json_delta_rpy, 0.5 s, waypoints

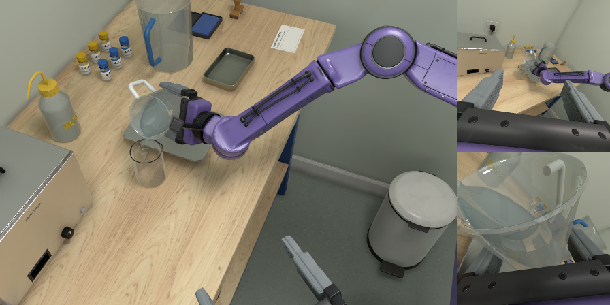R 785 -165 116, 93 -31 -21, 4 -49 87, 92. L 418 269 408, 73 -65 -23, -61 -76 21, 94. Camera 365 457 851, 24 -58 -77, -92 -39 0

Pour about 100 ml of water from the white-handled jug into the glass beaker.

{"right": {"position": {"x": -0.1, "y": -0.1, "z": 9.1}, "rotation": {"roll": -4.7, "pitch": -0.6, "yaw": 0.0}, "grip": 0.88}, "left": {"position": {"x": -0.8, "y": 0.3, "z": 0.2}}}
